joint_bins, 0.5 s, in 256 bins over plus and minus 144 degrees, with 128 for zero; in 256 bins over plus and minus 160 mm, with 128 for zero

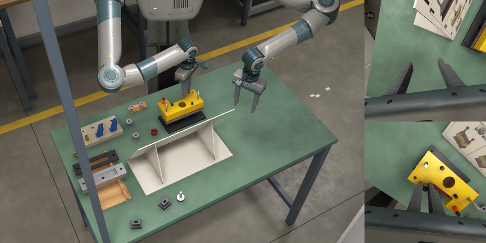R joints 59 7 -97 123 -122 98 62, 320 56 110, 0 0 -100, 81 -59 0, 15. L joints 92 54 -113 123 79 -71 -148, 490 285 187, 0 0 -100, -61 -79 0, 68. Torso joints 898. Base. Camera 1651 -117 1506, -64 8 -77, 10 100 2

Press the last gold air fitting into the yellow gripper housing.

128 128 128 128 128 128 128 50 128 128 128 128 128 128 128 135 128 128 128 128
